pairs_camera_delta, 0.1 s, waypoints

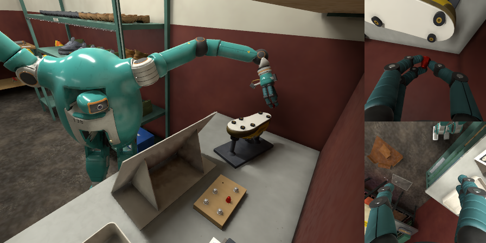R -677 -131 432, -4 86 51, 100 0 8, 126, tips 0 -75 146, 12 74 147, -12 74 147. L 433 -83 861, 25 97 -6, 69 -13 71, 4, tips 0 14 144, 12 -12 146, -12 -3 144. Base. Camera 600, 4 -86 -51

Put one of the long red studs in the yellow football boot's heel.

R: position x=+0 y=-1 z=+0 rotation rx=+0.1 ry=+0.0 rz=+0.0 | L: position x=-3 y=+11 z=+9 rotation rx=+0.4 ry=-0.4 rz=+0.2 grip=-4 thumb thumb_x=+0 thumb_y=-5 thumb_z=-2 index index_x=+0 index_y=+8 index_z=-3 middle middle_x=+0 middle_y=+0 middle_z=+0 | base forward=+0 left=+0 turn_left=+0.0
